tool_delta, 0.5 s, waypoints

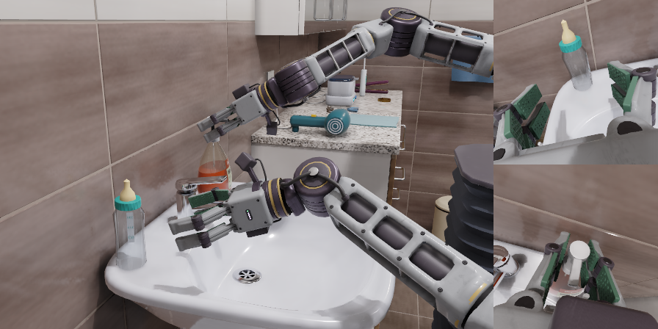R -83 241 1046, -82 51 27, 31 0 95, 29. L -99 323 705, -93 32 17, 17 0 98, 95. Camera 1246, 0 30 95, 100 0 0

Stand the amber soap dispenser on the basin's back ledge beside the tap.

R491500507500500500490 L492508525503509499500
